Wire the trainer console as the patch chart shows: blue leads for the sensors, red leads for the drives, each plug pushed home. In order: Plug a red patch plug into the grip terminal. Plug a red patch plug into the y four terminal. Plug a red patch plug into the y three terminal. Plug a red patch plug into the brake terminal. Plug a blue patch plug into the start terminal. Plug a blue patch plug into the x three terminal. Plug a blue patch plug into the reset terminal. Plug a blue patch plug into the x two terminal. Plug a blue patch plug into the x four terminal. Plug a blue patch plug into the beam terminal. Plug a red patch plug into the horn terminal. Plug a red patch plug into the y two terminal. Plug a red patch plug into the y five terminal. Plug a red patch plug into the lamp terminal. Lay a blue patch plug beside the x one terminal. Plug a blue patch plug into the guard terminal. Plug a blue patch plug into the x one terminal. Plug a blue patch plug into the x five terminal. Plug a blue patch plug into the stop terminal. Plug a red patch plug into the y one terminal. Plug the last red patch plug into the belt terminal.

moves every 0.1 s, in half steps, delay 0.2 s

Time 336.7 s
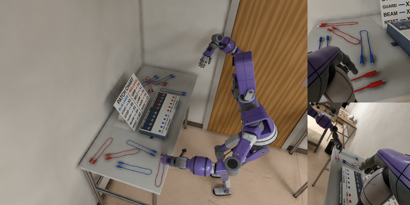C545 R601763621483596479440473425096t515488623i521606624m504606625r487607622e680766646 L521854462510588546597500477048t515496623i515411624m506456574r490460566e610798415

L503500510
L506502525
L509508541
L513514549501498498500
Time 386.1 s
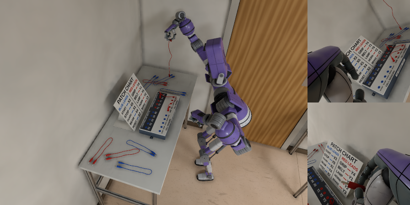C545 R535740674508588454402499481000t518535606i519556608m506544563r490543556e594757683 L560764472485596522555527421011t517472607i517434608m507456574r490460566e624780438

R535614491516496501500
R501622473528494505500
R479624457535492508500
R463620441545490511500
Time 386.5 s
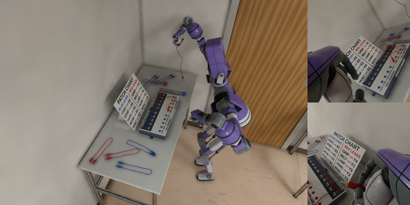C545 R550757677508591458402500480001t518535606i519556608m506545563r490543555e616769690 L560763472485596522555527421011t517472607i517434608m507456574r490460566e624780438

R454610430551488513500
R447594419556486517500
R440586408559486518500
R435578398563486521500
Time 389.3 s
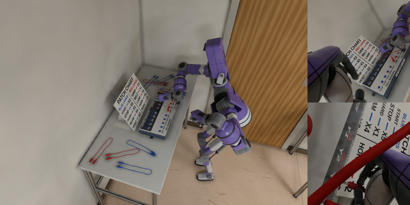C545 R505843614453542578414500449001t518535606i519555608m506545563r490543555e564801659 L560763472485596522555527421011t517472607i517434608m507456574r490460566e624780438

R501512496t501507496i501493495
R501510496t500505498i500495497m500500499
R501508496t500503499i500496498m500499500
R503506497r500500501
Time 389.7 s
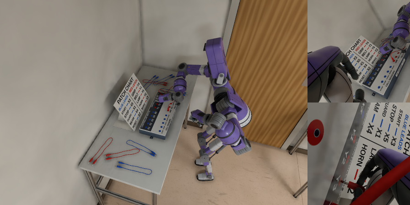C545 R505846613453541578414500448001t518534606i519555608m506545563r490543555e564803658 L560763472485596522555527421011t517472607i517434608m507456574r490460566e624780438

R503504497i501496497m500500501
Rm500500501
R501502498
hold
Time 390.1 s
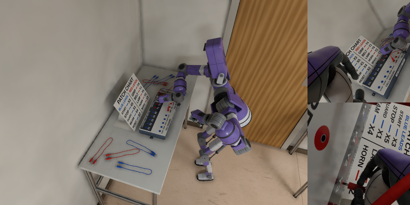C545 R506847613453542578414500449001t518534607i519556608m506545563r490543556e564803658 L560763472485596522555527421011t517472607i517434608m507456574r490460566e624780438

hold
hold
hold
R498502499t501506497i501494496m500500501r500500501
R498506499t502508496i502492495m500501500
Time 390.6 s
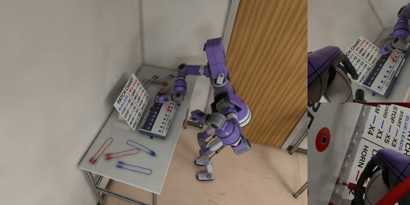C545 R506847612453542578414500449001t518534606i519556608m506544564r490543556e564804658 L560763472485596522555527421011t517472607i517434608m507456574r490460566e624780438

R500510500r500500499
R502514501498500499500t502510495i502490494m500500499
R502522501497500497500t502512495i501488493m500500499
R502524501497500497500t502514493i501487491
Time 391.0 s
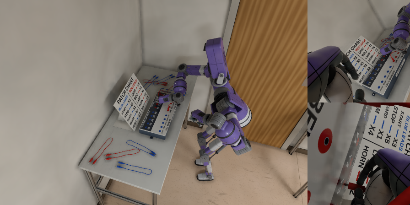C545 R506848612453542578414500449001t518534606i520556608m506545564r490543556e564804657 L560763472485596522555527421011t517472607i517434608m507456574r490460566e624780438

R502528501497500497500t503515492i501485490
R500526500t505517490i502484489
hold
Ri503484489
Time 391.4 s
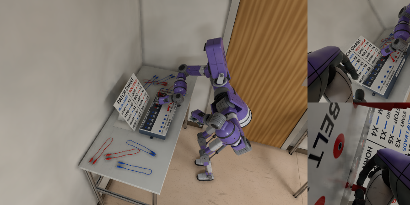C545 R506851612454544577414500449001t515534607i520556608m506545563r490543556e565805657 L560763472485596522555527421011t517472607i517434608m507456574r490460566e624780438

hold
hold
hold
R501504498t505515492i503487492
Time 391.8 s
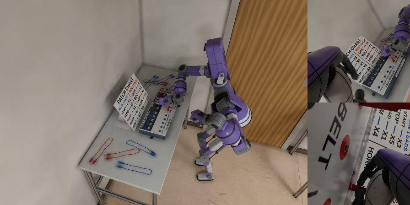C545 R506852612454544577414500449001t516534607i519556608m506545563r490543556e565806657 L560763472485596522555527421011t517472607i517434608m507456574r490460566e624780438

R501500496t502506497i501495497
R503492491t500499500i501500500
R508482484i500501500
R510464478t500498500i500502500e486486491
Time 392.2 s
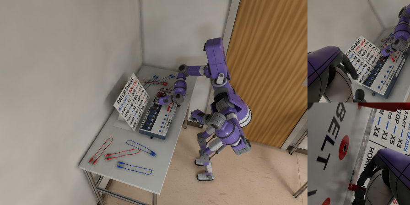C545 R506852612454544577414500449001t516534607i519556608m506545563r490543556e565806657 L560764472485596522555527421011t517472607i517434608m507456574r490460566e624780438

R510448482t500497500i499505500m500500501r500500501e485476495
R505430491t501494501i499509500m500499505r500499505e487468502
R504420501501502496500t501497500i499507500m500500506r500497506e490462509
R507418523501504477500t501499499m500500506r500498507e498448525
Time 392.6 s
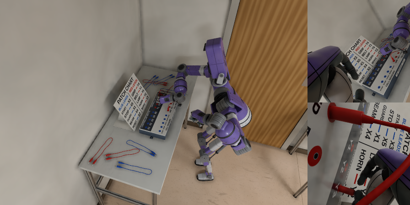C545 R508844608454544577414500448006t516531607i519559608m506545563r490543556e563803656 L560763472485596522555527421011t517472607i517434608m507456574r490460566e624780438

R516420546500504456500m500500506r500499505e509434537
R530428561498502438500m500499505r500500504
R541438567493498432500
R549456567485490432500
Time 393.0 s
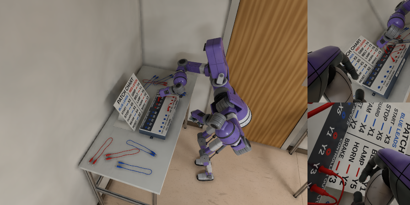C545 R510828614465552578415517450011t517529606i518565608m506544572r490540564e563794660 L560764472485596522555527421011t517472607i517434608m507456574r490460566e624780438

R552470564478486433500m500500501
R555482563470480439500
R555490561463474447500
R553496562454468461500
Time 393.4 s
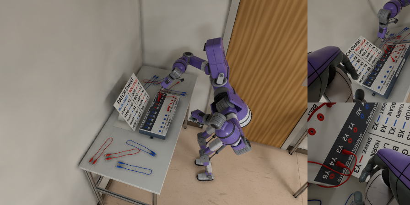C545 R521820627488571569435547440010t517529606i518565608m506544574r490540566e572783673 L560763472485596522555527421011t517472607i517434608m507456574r490460566e624780438

R547500560448462474500
R539508553446460490500
R531514546447460505500
R519514536454464518500
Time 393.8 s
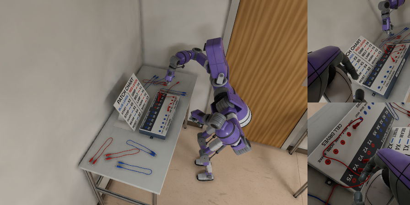C545 R532820638494591541465536414010t517529606i518565608m506544574r490540566e593780685 L560763472485596522555527421011t517472607i517434608m507456574r490460566e624780438

R508506526464470526500
R503502516475478523500
R500500506484486516500
R499500502493492508500
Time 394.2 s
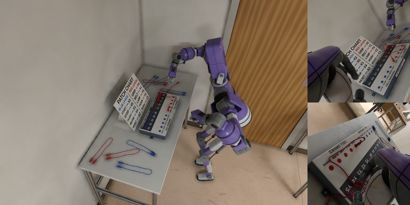C545 R535822643475596509485505401010t517529606i518565608m506544574r490540566e613777690 L560763472485596522555527421011t517472607i517434608m507456574r490460566e624780438

hold
R500502500500500500500
hold
R500500500 B501500500
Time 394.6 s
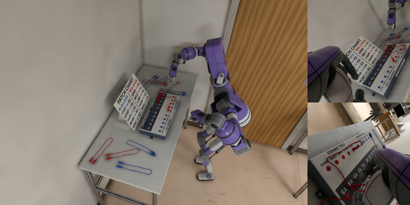C545 R535821643469595503490500400010t517529606i518565608m506544574r490540566e617776691 L560763472485596522555527421011t517472607i517434608m507456574r490460566e624780438

B509497500
B521493501
B529491502
B526492502
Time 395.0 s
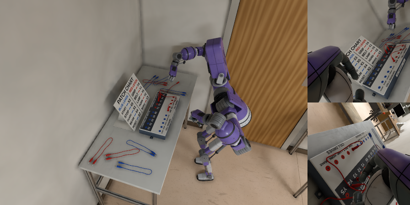C545 R534821643469595503490500401010t517529606i518565608m506544574r490540566e616776691 L559763472484596522555527421011t517472607i517434608m507456574r490460566e623780439

B513496500
hold
hold
hold
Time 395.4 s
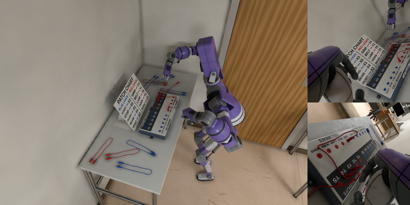C545 R523822647470595503490500400010t517529606i518565608m506544574r490540566e606776695 L548764476485597522556526421011t517472607i517434608m507456574r490460566e614780442

hold
hold
hold
hold
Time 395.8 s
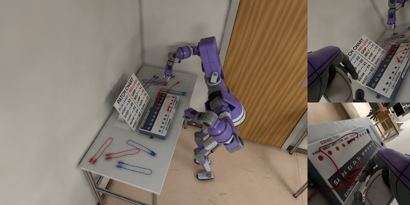C545 R524822646470595503490500401010t517529606i518565608m506544574r490540566e607776694 L550764475485596522556527421011t517472607i517434608m507456574r490460566e615780442

hold
hold
R484502522499496496500
R473502548499488491500
